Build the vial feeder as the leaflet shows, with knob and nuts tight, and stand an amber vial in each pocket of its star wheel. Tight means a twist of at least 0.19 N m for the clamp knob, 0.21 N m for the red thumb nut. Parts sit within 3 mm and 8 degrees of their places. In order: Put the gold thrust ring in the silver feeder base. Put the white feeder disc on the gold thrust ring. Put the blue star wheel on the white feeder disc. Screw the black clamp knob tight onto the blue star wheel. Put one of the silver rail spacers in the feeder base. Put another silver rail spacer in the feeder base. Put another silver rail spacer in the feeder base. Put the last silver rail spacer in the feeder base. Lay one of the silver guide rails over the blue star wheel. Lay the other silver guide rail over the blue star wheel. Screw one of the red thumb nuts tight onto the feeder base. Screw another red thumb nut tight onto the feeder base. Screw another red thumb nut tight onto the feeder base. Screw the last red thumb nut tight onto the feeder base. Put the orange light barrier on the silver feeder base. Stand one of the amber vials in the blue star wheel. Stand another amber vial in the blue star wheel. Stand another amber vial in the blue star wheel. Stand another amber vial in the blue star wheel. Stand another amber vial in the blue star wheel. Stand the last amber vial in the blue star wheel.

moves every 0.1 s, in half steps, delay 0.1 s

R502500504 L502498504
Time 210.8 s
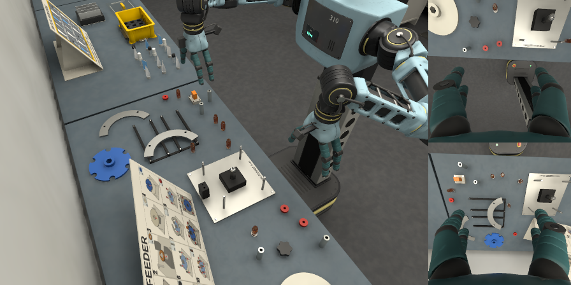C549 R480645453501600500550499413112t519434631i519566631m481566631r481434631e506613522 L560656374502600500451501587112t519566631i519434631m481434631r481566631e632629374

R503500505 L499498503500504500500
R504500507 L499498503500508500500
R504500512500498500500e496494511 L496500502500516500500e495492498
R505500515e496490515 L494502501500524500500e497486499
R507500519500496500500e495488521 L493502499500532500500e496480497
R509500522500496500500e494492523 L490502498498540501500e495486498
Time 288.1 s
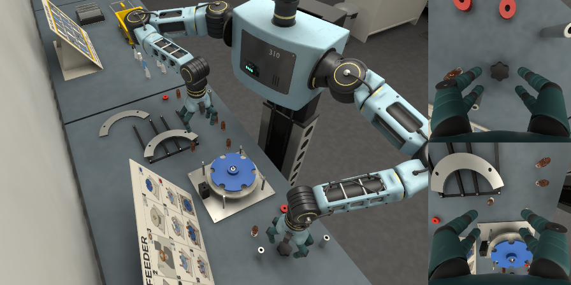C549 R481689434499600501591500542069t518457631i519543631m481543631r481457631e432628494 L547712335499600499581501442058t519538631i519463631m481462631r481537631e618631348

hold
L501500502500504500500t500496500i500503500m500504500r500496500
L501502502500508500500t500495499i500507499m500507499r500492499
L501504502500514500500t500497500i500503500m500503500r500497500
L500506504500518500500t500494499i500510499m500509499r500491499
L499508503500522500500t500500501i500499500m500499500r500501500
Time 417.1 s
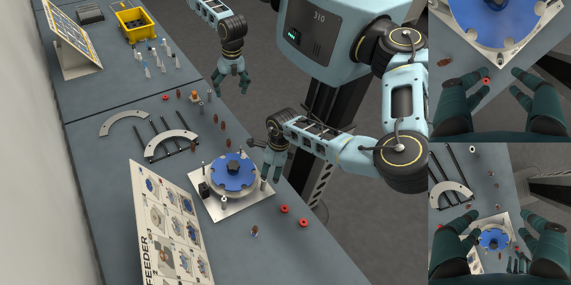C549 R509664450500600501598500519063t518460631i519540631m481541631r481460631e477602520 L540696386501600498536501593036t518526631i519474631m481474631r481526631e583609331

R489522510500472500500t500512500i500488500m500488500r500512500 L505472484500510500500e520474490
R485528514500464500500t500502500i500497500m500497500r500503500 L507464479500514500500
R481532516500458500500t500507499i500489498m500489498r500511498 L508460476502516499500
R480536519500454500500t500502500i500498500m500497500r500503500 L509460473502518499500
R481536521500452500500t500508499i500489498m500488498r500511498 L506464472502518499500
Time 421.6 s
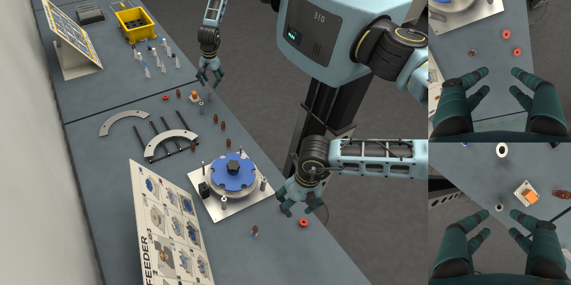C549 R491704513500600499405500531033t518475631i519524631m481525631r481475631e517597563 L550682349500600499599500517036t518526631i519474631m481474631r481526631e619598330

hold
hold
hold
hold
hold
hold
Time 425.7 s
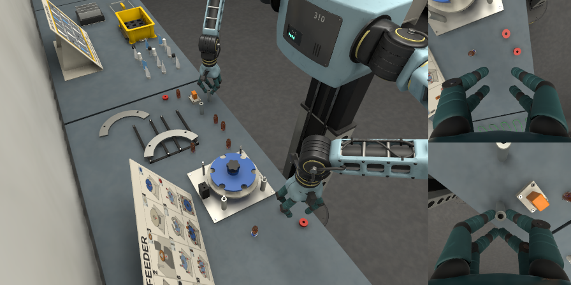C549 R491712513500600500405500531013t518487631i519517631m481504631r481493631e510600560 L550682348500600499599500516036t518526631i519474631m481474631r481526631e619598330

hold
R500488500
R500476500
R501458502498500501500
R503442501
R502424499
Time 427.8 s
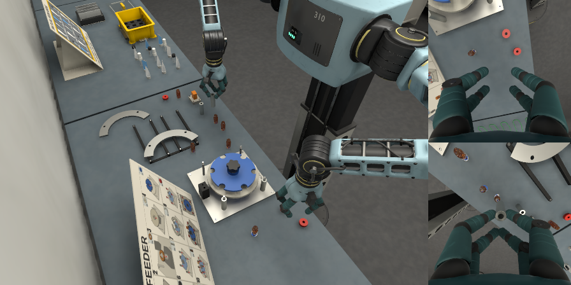C549 R497688476499600499405499531013t518487631i519517631m481504631r481493631e492604546 L550682348500600499599500516036t518526631i519474631m481474631r481526631e619598330

R546498414498500501500
R546496414
R545496412
R543496413e463524391
R544496415
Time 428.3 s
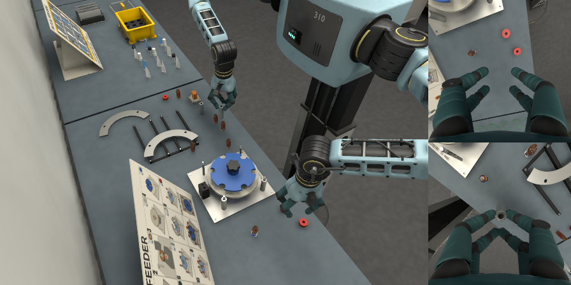C549 R505688458499600499405499531013t518487631i519517631m481504631r481493631e481611527 L550682348500600499599500516036t518526631i519474631m481474631r481526631e619598330

R543496418
R546496418
R549498419
R546500423
R542502427
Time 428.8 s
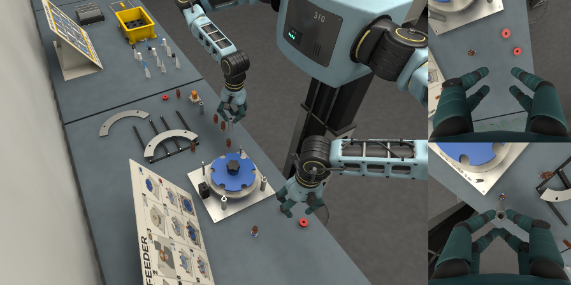C549 R513688442499600499405499531013t518487631i519517631m481504631r481493631e477615506 L550682348500600499599500516036t518526631i519474631m481474631r481526631e619598330

R536504439
R530506449
R522506464
R515506477
R509504487
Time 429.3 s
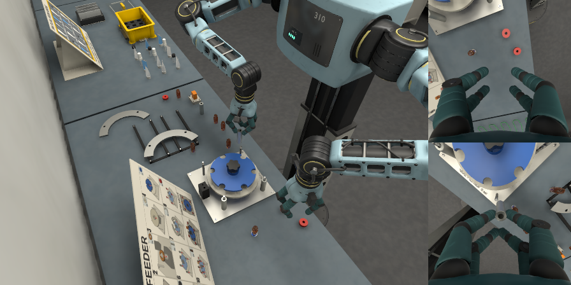C549 R520689429499600499405499531013t518488631i519517631m481504631r481493631e478619491 L550682348500600499599500516036t518526631i519474631m481474631r481526631e620598330

R504502496
hold
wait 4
R500498504
hold
hold
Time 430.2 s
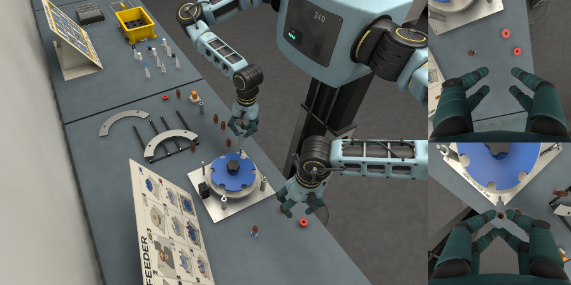C549 R521689427499600499405499531013t518488631i519517631m481504631r481493631e479620489 L550682348500600499599500516036t518526631i519474631m481474631r481526631e620598330

R500500504
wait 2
R502500504
R504502503501500502500
R504502503503500501500
R504504503
R504504503
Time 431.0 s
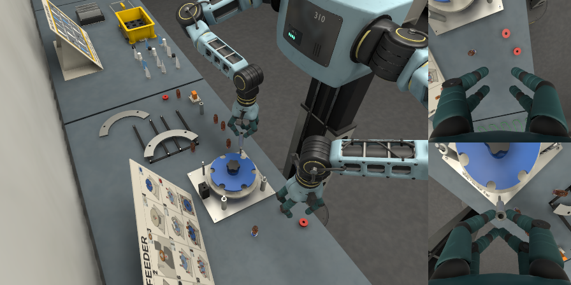C549 R521690427498600499405499531013t518488631i519517631m481504631r481493631e479620489 L550682348500600499599500516036t518526631i519474631m481474631r481526631e620598330

R501504502
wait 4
R501500502
hold
R500502500
R500504500
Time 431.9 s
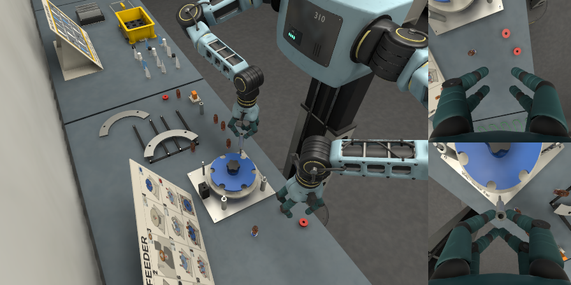C549 R521690427498600500405498531013t518488631i519517631m481504631r481493631e479620488 L550682348500600499599500516036t518526631i519474631m481474631r481526631e620598330

R498508501
R500508504
R502508504
R502508504
R502512504
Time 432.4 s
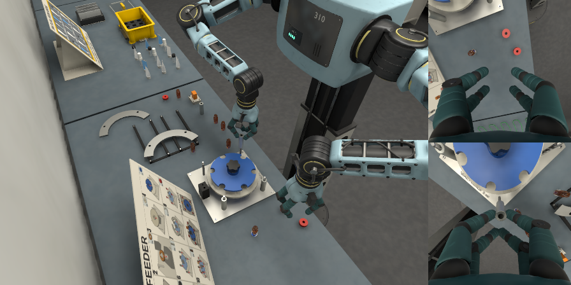C549 R521692427498600500405498531013t518488631i519517631m481504631r481493631e479621488 L550682348500600499599500516036t518526631i519474631m481474631r481526631e620598330

R502514504
R501516502
R501516502
R501516502
R502516504
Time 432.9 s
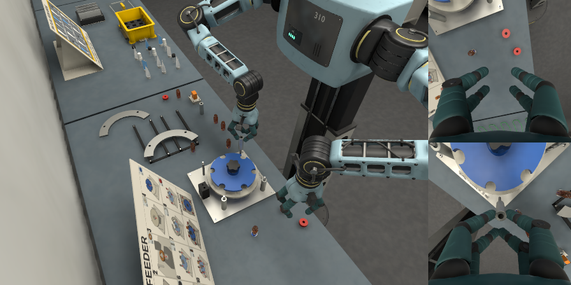C549 R521695427498600500405498531013t518488631i519517631m481504631r481493631e480622488 L550682348500600499599500516036t518526631i519474631m481474631r481526631e620598330

R501516502
R501514502
R501514502
R502512504
R502514504
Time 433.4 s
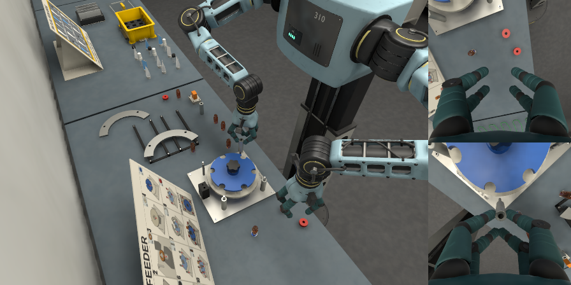C549 R521698427498600500405498531013t518488631i519517631m481504631r481493631e480624488 L550682348500600499599500516036t518526631i519474631m481474631r481526631e620598330

R502514504
R501514502
R499514503
R499514503
R499514503
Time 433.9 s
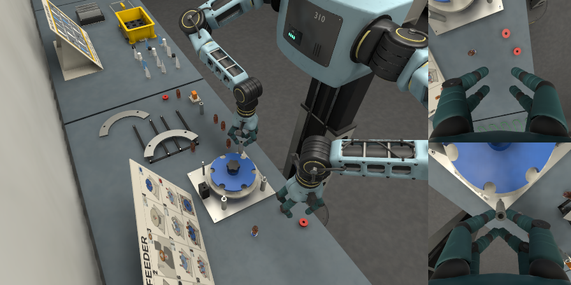C549 R521701427498600500405498531013t518488631i519517631m481504631r481493631e481625487 L550682348500600499599500516036t518526631i519474631m481474631r481526631e620598330

R502514504
R502514504
R502514504
R501514502
R501514502
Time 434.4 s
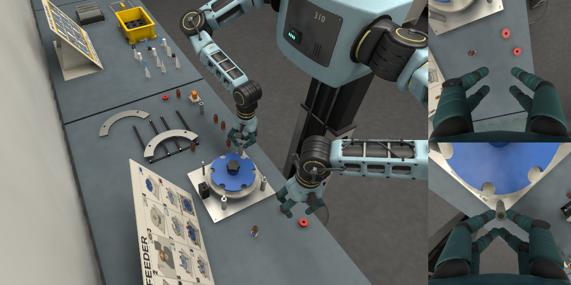C549 R521704427498600500405498531013t518488631i519517631m481504631r481493631e481626487 L550682348500600499599500516036t518526631i519474631m481474631r481526631e620598330

R501514502
R501514502
R501514502
R501514502
R501514502
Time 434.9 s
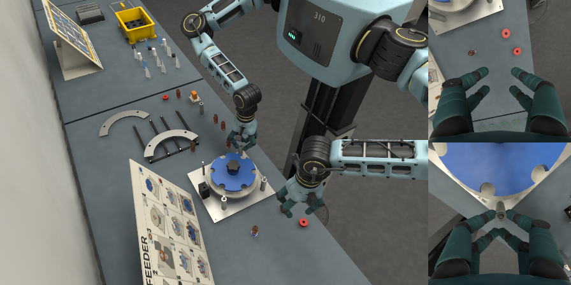C549 R521707427498600500405498531013t518488631i519517631m481504631r481493631e482627487 L550682348500600499599500516036t518526631i519474631m481474631r481526631e620598330

R501512502
R501510502
hold
R499506503
R501506502
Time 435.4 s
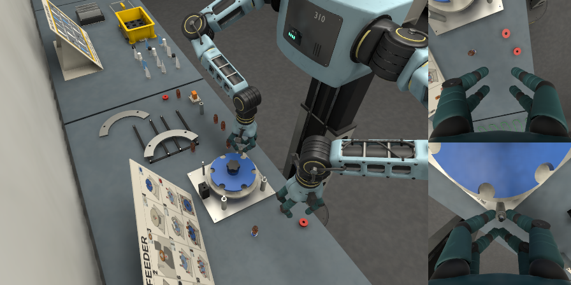C549 R521709427498600500405498531013t518488631i519517631m481504631r481493631e483628487 L550682348500600499599500516036t518526631i519474631m481474631r481526631e620598330

R501506502t500506497i500492497
R501506502
hold
R499506503
R499506503
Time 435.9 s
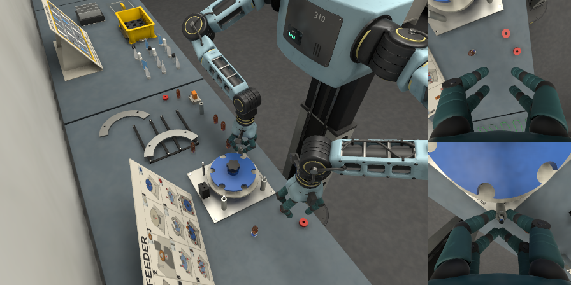C549 R521710427498600500405498531013t518488630i519517631m481504631r481493631e483629487 L550682348500600499599500516036t518526631i519474631m481474631r481526631e620598330

hold
R501498502
R501498502
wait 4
Rt500504499i500493498m500492496r500508497
Rt500502500i500497500m500497499r500503499
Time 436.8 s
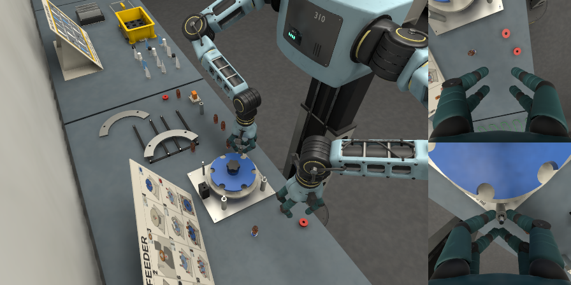C549 R521711427498600500405498531013t518488630i519517631m481504631r481492631e483629487 L550682348500600499599500516036t518526631i519474631m481474631r481526631e619598330

Rt500499500i500501500m500501500r500499500
Rt500497500i500503500m500503500r500497500
Rt500495500i500505500m500505500r500495500
Rt500486500i500513500m500519500r500485500
Rt500489501i500509500r500485500
Rt500494501i500503500
Ri500498500
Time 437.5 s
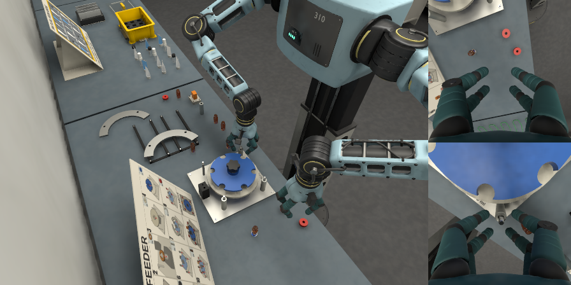C549 R521711427498600500405498531037t518475631i519528631m481520632r481479631e483629487 L550682348500600499599500516036t518526631i519474631m481474631r481526631e620598330

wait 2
Rt500499500
hold
R501488502
R502474504
R503450505
R502430508
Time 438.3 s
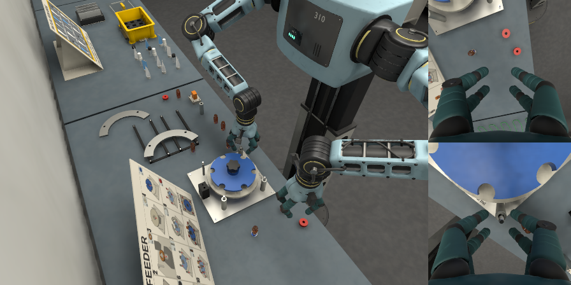C549 R521710427498600500405498531034t518475631i519525631m481525631r481475631e483628487 L550682348500600499599500516036t518526631i519474631m481474631r481526631e620598330

R495418521499496498500
R481416534497492499500
R463432559499486498500
R446452579500480500500
R437474592502476499500
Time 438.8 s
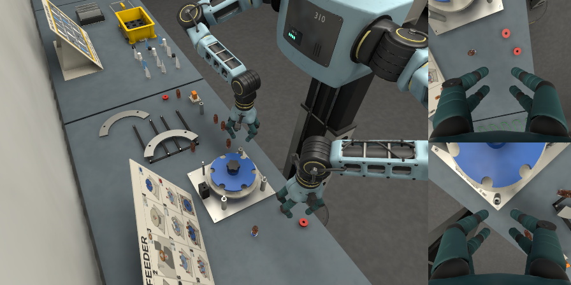C549 R519695431499600498404499528034t518475631i519525631m481525631r481475631e479621493 L550682348500600499599500516036t518526631i519474631m481474631r481526631e620598330

R433488599502474499500
R433496603502472499500
R432498606501472502500
R433502608501472502500
R433504608501472502500
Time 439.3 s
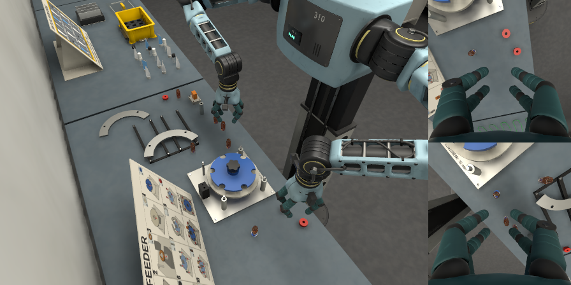C549 R506692449499600498401500511034t518475631i519525631m481525631r481475631e478613516 L550682348500600499599500516036t518526631i519474631m481474631r481526631e620598330

R435506607502472499500
R435504607502470499500
R434504605502470499500
R436506604501472502500
R440506602501472502500
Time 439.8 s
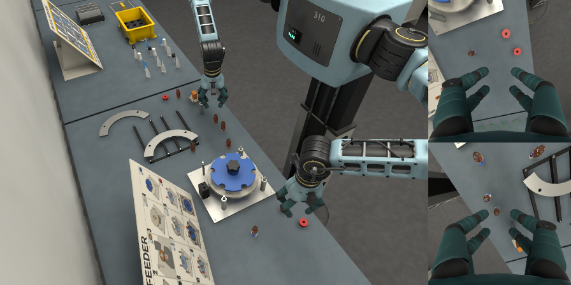C549 R494692468500600498400500493034t518475631i519525631m481525631r481475631e487606539 L550682348500600499599500516036t518526631i519474631m481474631r481526631e620598330

R443508600501474502500
R451520590501480502500
R459538574501486502500
R473552554
R484556535
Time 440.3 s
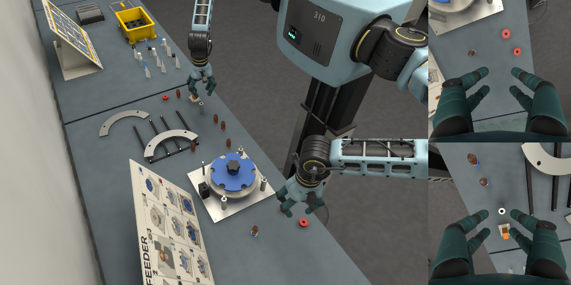C549 R481696489500600498403499475034t518475631i519525631m481525631r481475631e499602552 L550682348500600499599500516036t518526631i519474631m481474631r481526631e619598330

R493548517
R496536506
R498520501500500500500
hold
hold
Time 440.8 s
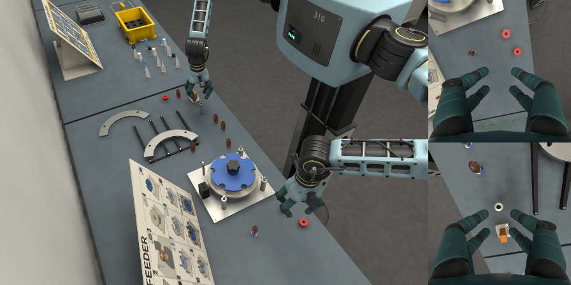C549 R479705493499600499404499474034t518475631i519525631m481525631r481475631e498604551 L550682348500600499599500516036t518526631i519474631m481474631r481526631e619598330

hold
hold
hold
R502500499
R504500498
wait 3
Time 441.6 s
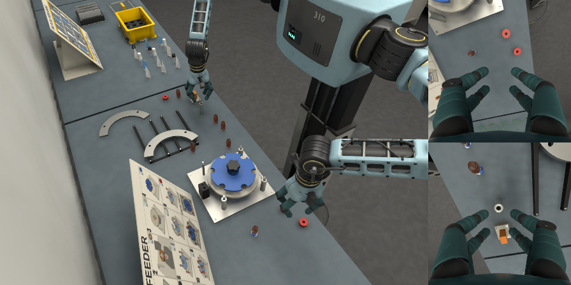C549 R479705493500600498404499474034t518475631i519525631m481525631r481475631e497604551 L550682348500600499599500516036t518526631i519474631m481474631r481526631e619598330

R504508500
R507516501
R507524501
R503526501
R501526502
R501526502e486504485
